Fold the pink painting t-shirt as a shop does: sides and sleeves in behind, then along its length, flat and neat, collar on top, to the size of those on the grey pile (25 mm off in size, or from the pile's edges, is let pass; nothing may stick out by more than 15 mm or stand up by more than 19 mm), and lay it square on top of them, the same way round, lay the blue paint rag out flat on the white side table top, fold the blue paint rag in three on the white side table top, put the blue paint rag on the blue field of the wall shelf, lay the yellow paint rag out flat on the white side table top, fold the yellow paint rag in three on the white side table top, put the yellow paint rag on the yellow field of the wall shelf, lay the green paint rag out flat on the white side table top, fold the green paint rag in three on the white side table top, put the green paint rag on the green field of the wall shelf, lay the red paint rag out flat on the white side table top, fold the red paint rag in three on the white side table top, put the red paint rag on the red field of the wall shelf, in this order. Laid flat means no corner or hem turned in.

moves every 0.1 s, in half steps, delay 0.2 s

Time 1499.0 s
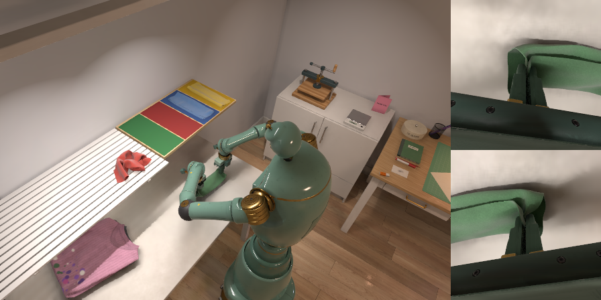C544 R526864572495600494566508575003e595795602 L491863533500600510567493574003e487798456

R500496500 L500496500
R500486500e502488499 L500486500e503488498
R502470499e504472495 L502470499e506472499
R502456499e503458493 L502454499e509460499
R502446499e504452495 L502446499e508454497
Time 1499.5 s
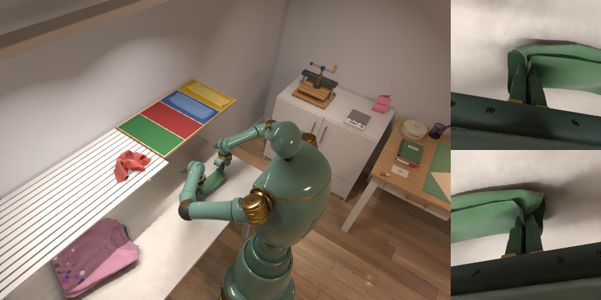C544 R526863572495600494566508575003e595794602 L490862533500600510567493574003e487797456

R500450500e504454495 L500452500e508456497
R500458500e503458493 L500458500e509460499
R502460499e503460493 L502460499e509460499
R502462499e503460493 L501462497e509462499
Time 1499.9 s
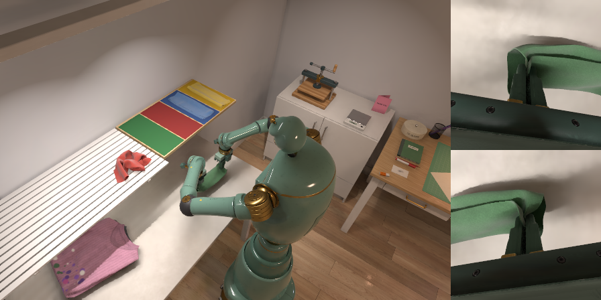C544 R526853572495600494566508575003e595784600 L491852533500600510567493574003e488787456

R502464499e503462493 L501462497e509464499
R500466500e502466492 L500466500e510464501
R500480500e501476490 L500482500e511476503
hold
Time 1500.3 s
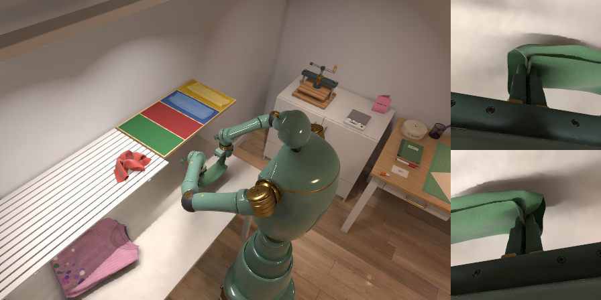C544 R526843572495600494566508575003e596773598 L491842533500600510567493574003e491777456

R502500499
hold
hold
hold
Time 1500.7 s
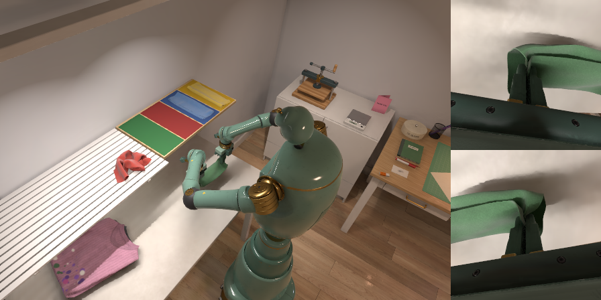C544 R526842572495600494566508575003e596772597 L491841533500600509567493574003e492776456

hold
hold
R501486497 L500484496499500503500
R501468494498500504500 L500466493500500504500
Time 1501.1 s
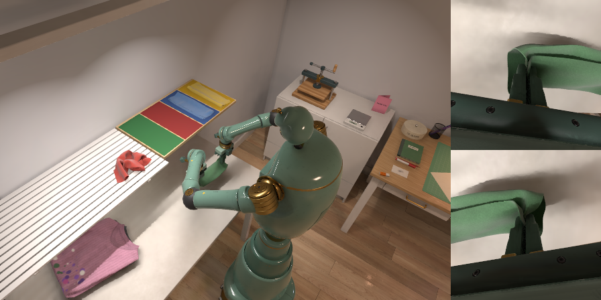C544 R526842572495600494566508575003e596772598 L491841533500600510567493574003e492776456

R500446488497498507500 L500448488501500506500
R498432485495498508500 L499434484500500507500
R498426485493498507500 L498426485498500508500
R499426484493498507500 L496426486499500510500
